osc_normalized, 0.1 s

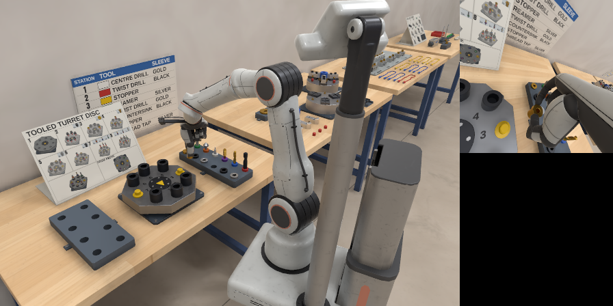R 586 -267 125, -2 -1 -100, 58 -81 0, 13, tips 24 43 155, 28 91 156, 9 64 89, -14 61 80, -31 60 72. Base. Camera -132 803 855, 39 -78 -50, -89 -45 1

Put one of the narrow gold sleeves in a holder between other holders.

[0.085, 0.090, 0.020, -0.003, 0.005, 0.122, 1.00, 0.000, 0.000, 0.000, 0.000, 0.000, 0.000, 0.000, 0.000, 0.000, 0.000, 0.000, 0.000, 0.000, 0.000, 0.000, 0.000, 0.000, 0.000]
